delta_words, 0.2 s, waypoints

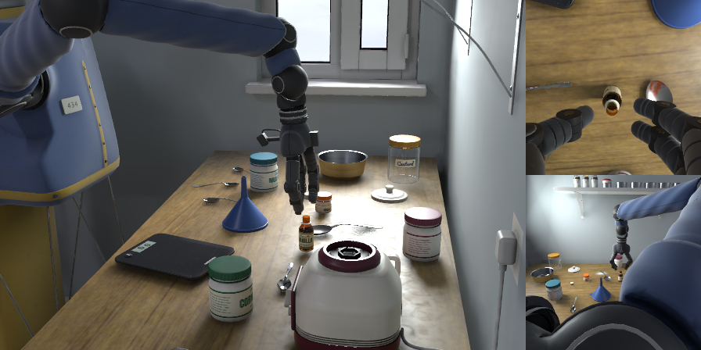R 77 499 1386, 9 100 -2, 30 -1 95, 46, tips 0 -35 176, 15 33 178, -15 33 178. Base. Camera 618, -1 30 95, 100 2 0

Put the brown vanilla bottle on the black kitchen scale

R right 8 down 30 near 4 tipaway 1 tipleft 5 close 1t500500500i500501500m500501500 B500500500
